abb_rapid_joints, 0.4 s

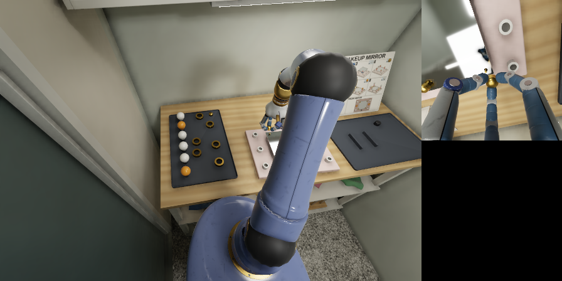R joints 25 31 1 97 0 52 -66, 500 -200 98, 1 0 -100, 75 66 1, 15, tips 0 -15 146, 15 8 146, -13 8 146. Torso joints 531. Base. Camera 13 140 707, 59 -9 -80, -15 -99 0
MoveAbsJ [25.0,31.2,0.6,96.9,0.1,51.7,-65.9], vmax, fine, tool0;
g_MoveTo 15.4;
Set_thumb [0.0,-15.2,145.7];
Set_index [14.6,8.0,145.7];
Set_middle [-13.2,7.6,146.2];
Set_torso [530.8];
Set_base [0.0,0.0,0.0];

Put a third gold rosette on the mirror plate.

MoveAbsJ [26.2,33.0,0.2,97.2,0.0,49.6,-67.1], vmax, fine, tool0;
g_MoveTo 0.7;
Set_thumb [0.0,-1.4,138.5];
Set_index [-3.3,-1.6,135.4];
Set_middle [5.2,-3.0,134.9];
